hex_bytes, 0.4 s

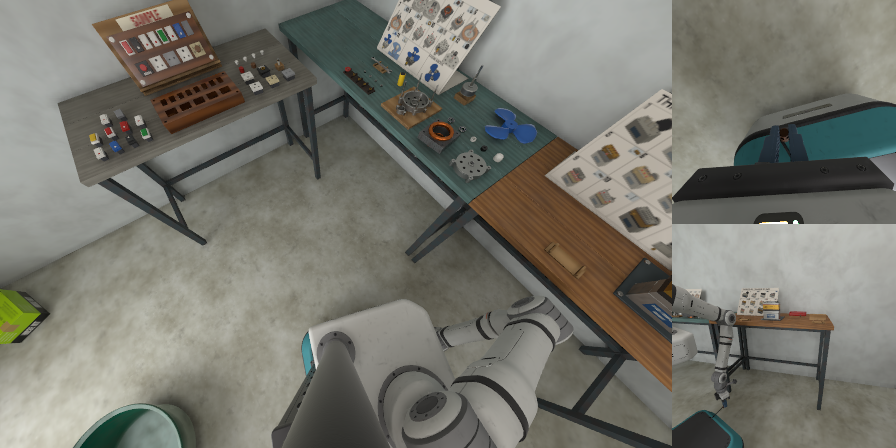R 384 1171 -51, 0 100 0, 8 0 -100, 12. Base. Head 74 66. Camera 1463, 0 91 41, 100 0 0

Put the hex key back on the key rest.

7FD77D8008068006CCFEF800800800800800
